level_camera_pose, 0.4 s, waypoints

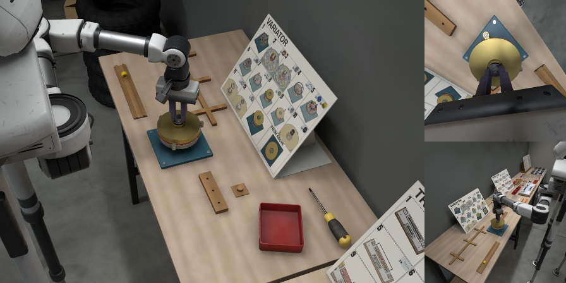R -71 1023 1091, 0 100 0, -98 0 22, 18. Base. Camera 1982, 2 72 70, 100 -3 0
R482756523500600500402500522018 B500500500

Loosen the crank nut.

R483755523500600500426500433000
